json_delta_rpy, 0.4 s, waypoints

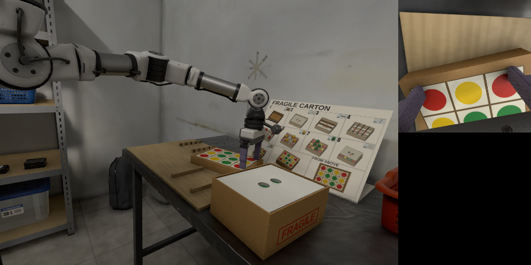R 857 -107 53, 0 0 -100, -96 -29 0, 110. Base. Camera 300 -547 302, 58 79 -22, 81 -58 6

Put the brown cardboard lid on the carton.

{"arm": {"position": {"x": 4.2, "y": 10.2, "z": -3.0}, "rotation": {"roll": -0.1, "pitch": 0.0, "yaw": 4.6}}}
